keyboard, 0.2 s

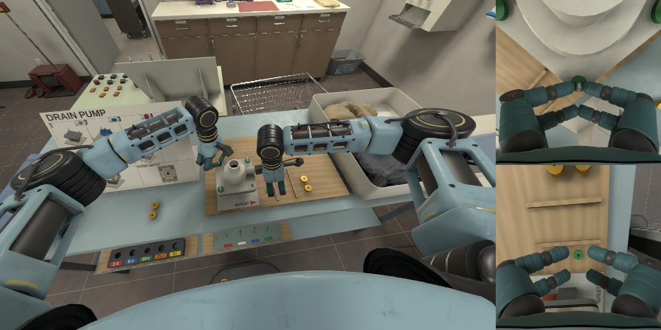R 93 517 285, 17 98 2, 9 0 -100, 21, tips 19 -18 109, 19 19 109, -19 18 109, -19 -19 109. L -119 492 360, 0 100 0, -59 0 -81, 9, tips 19 13 108, 19 -12 108, -19 -7 108, -19 6 108. Base. Head -9 54. Camera 583, 0 82 58, 100 0 0

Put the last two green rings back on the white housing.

R> d1 f14 w1 q1 l1 L> x9
